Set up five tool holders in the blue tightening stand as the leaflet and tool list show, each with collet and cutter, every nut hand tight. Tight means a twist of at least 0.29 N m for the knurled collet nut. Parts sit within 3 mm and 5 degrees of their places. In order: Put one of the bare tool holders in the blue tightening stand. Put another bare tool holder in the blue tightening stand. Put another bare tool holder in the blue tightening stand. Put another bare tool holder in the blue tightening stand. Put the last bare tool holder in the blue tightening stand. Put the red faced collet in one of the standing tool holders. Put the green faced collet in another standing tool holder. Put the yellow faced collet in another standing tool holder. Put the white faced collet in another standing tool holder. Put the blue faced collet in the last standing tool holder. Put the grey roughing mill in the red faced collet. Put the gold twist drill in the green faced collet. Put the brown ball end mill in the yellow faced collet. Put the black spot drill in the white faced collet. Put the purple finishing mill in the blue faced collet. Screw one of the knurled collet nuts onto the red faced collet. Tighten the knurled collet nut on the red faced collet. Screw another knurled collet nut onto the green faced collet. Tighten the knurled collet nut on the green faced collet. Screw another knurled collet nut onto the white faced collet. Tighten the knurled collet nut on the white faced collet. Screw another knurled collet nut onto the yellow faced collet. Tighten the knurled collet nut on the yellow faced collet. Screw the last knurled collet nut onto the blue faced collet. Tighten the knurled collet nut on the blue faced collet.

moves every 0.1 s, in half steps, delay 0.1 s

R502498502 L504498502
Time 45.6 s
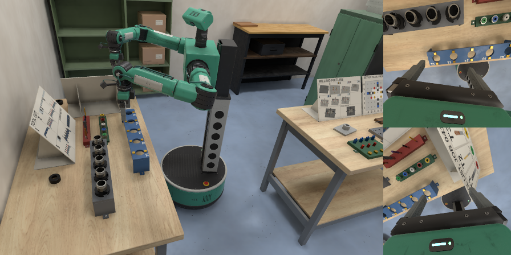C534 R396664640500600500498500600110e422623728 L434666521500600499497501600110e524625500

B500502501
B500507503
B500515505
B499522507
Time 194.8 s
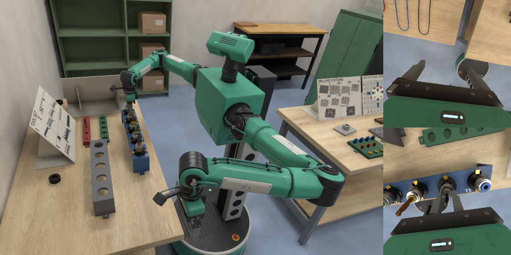C534 R426700581500600500468499595024e463645666 L508666372500600499467501594110e599625379

R496448502
R486422501500502500500
R460432500500504500500
R424474500500504500500e471488473
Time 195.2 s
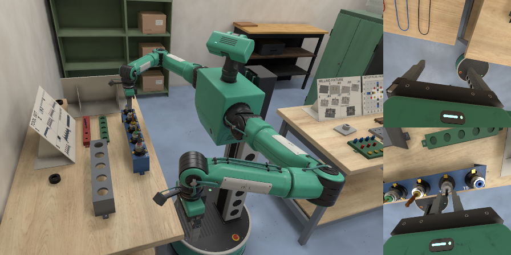C534 R425690581500600500469500595024e462642666 L508666372500600499467501594110e599625379

R400510503500506500504e466496466
R392524503500506500500e462506462
R392528503500506500500e460510456
R392528503500506502500e458508452
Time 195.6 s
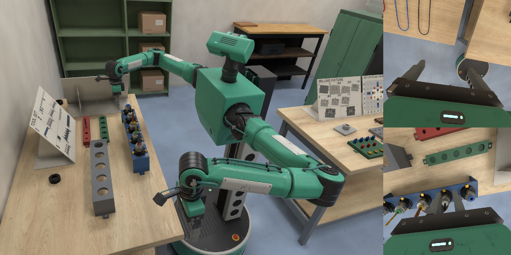C534 R405689581501600500473500596028e455642659 L508666372500600499467501594110e599625379

R392530503500506502500e459508448
R392530503500504502500
R394530503500504502500
R394532501500506502500
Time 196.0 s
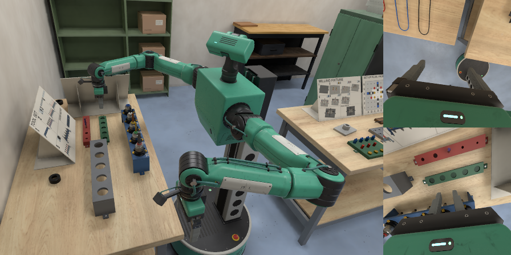C534 R382695581501600500476500597028e446643648 L508666372500600499467501594110e600625379

R402544501502506502500
R420562502502506502500
R448566501
R476556503500502502500
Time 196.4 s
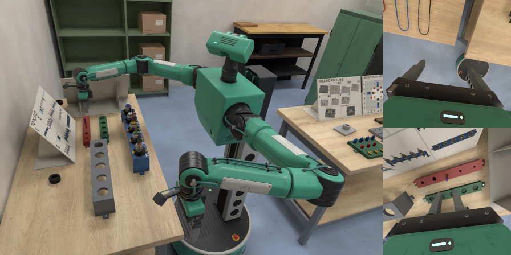C534 R361704581501600500481500598028e438647634 L507666372500600499467501594110e600626379

R494538504500502504500
R500524504
R502512502
R502506500500500500500
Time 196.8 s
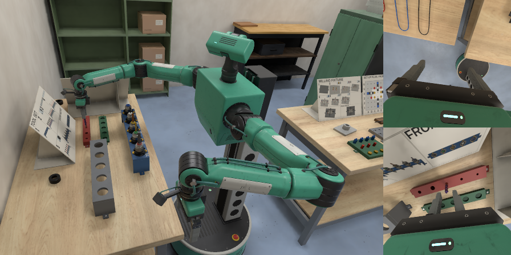C534 R358713582500600500482500598028e437651631 L508666372500600499467501594110e600626379

R502504500
hold
hold
hold
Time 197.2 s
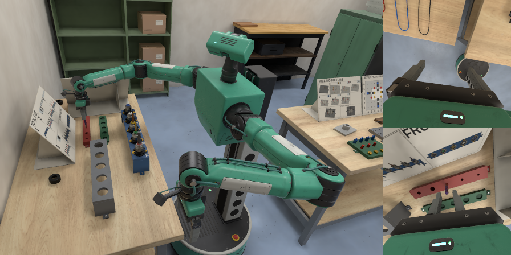C534 R358715581500600501482499598028e437651631 L508666372500600499467501594110e600626379

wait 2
R502506502
R502516502
R502532500
R500544500
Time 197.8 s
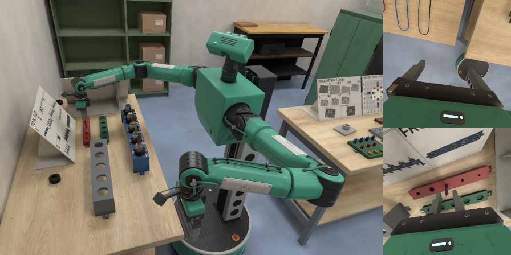C534 R358717582500600501482499598028e437652630 L508666372500600499467501594110e600626379

R500544500498500500500
R502536502
R502522502
R502512502
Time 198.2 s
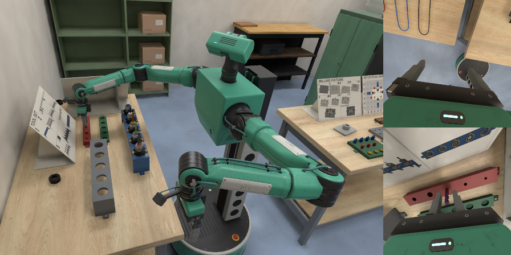C534 R358726581500600500482500598028e437656629 L507666372500600499467501594110e600626379

R502504500
hold
R502498502500500500472
hold
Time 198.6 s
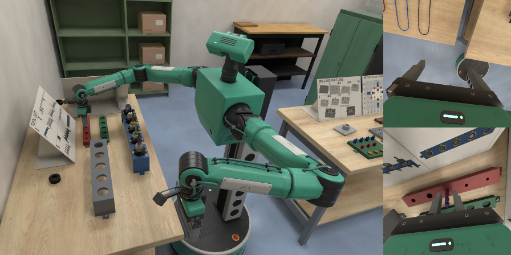C534 R358727581500600500482500598028e437657629 L508666372500600499467501594110e600626379

hold
hold
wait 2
R502482502
R502460502
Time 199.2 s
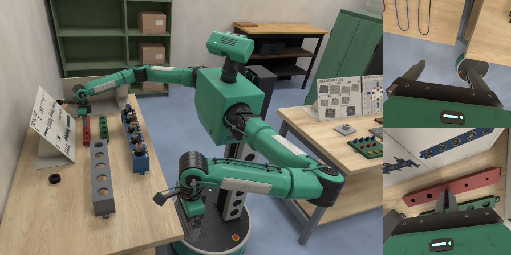C534 R358727581500600500482500598009e437657629 L508666372500600499467501594110e600626379

R506430502500498502500
R514408507
R535402516500496500500
R559414525500494498500e527460557
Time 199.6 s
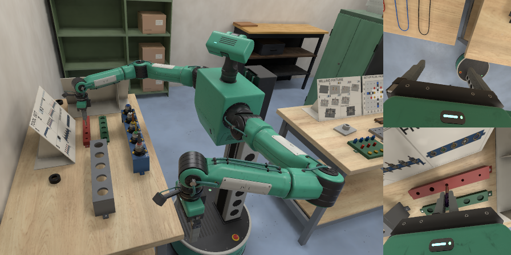C534 R359714582499600500481500598009e438651633 L507666372500600499467501594110e600626379

R580432532500494498500
R592448537500494498500
R596456539500494498500
R598456539500494498500
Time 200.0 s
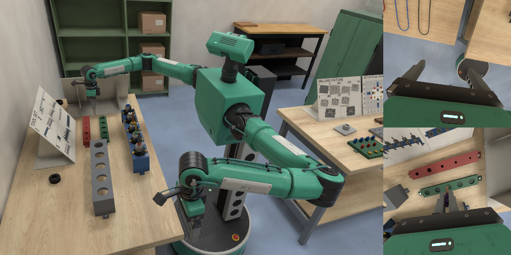C534 R374699588499600500477500597009e446645648 L508666372500600499467501594110e600626379

R600456539500494498500
R598456539
R598454539500496498500
R598458539500494498500
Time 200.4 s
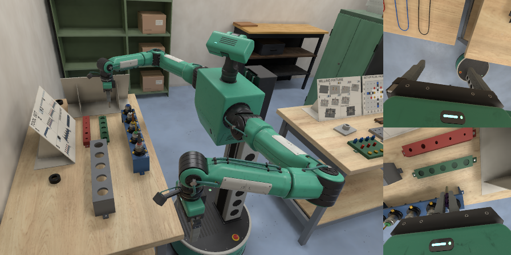C534 R395690596499600500473500596009e459642663 L508666372500600499467501594110e600625379

R594464537500494500500
R586476534500494498500
R559502523
R527524511500498498500
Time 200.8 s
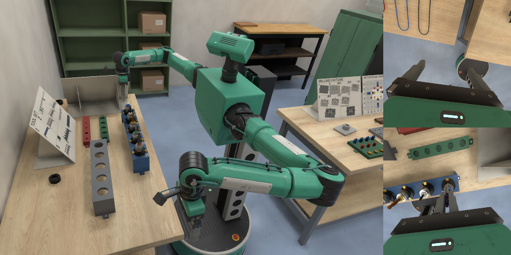C534 R415682603499600500469500595009e473641675 L508666372500600499467501594110e599625379

R508528504
R502518502
R502508500
R504502500
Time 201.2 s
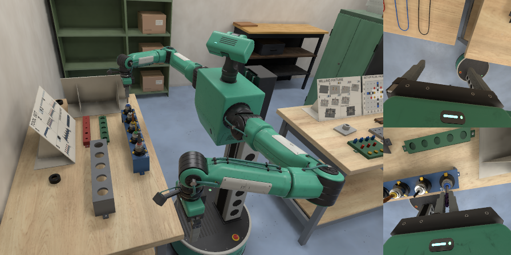C534 R418687605500600500468500595009e476642676 L507666372500600499467501594110e599625379

hold
hold
hold
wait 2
R502506502
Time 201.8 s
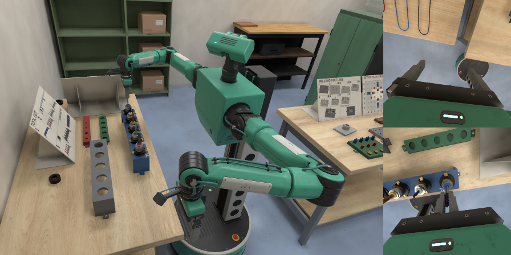C534 R418688605500600500468500595009e477642676 L508666372500600499467501594110e599625379

R502514502
R502518502498500500500
R502522500
R502532500
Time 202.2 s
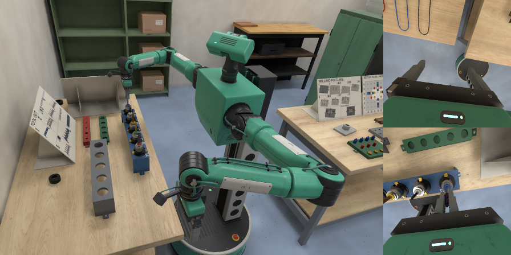C534 R418691605500600500468500595009e477643677 L508666372500600499467501594110e599625379

R502540500
R502536500
R502524500
R502512500
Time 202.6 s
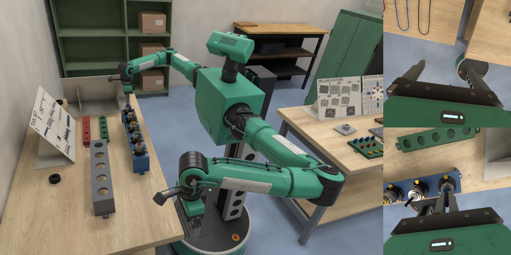C534 R418699605500600500468500595009e477644677 L508666372500600499467501594110e599625379

hold
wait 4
R500498498
hold
hold
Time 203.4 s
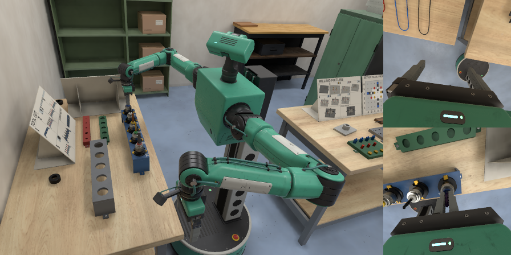C534 R418700605500600500468500595009e477644677 L508666372500600499467501594110e599625379

R502498498498500502517
hold
R502498500500500500500
hold
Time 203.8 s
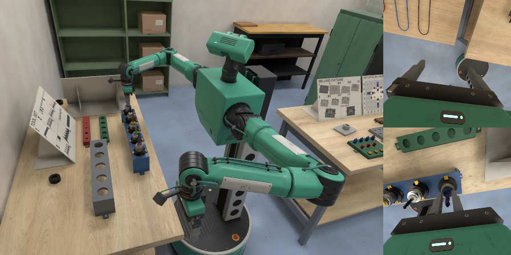C534 R418700604500600500468500595026e477644677 L508666372500600499467501594110e599625379

R502490500
R502474500
R500448502e498486498 Le498498500
R502422502
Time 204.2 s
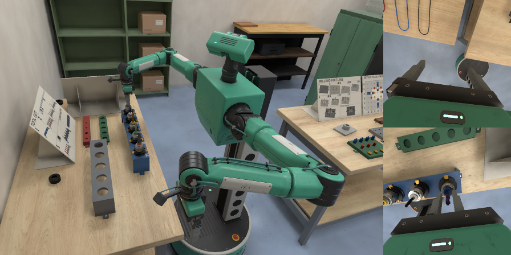C534 R418697604500600500468500595026e477644677 L508666372500600499467501594110e599625379

R502418502
R502438500
R502464500
R502484502
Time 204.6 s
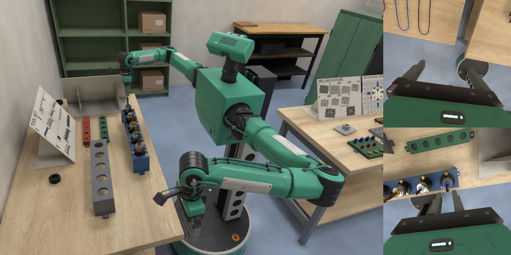C534 R418682604500600500468500595026e476641676 L508666372500600499467501594110e599625379

hold
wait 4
R502500502
hold
hold
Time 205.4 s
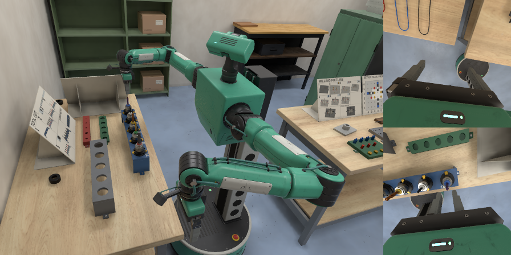C534 R418680605500600500468500595026e476641676 L508666372500600499467501594110e599625379

R502500500
hold
B500500501
B500495508
B500487521
B501477535
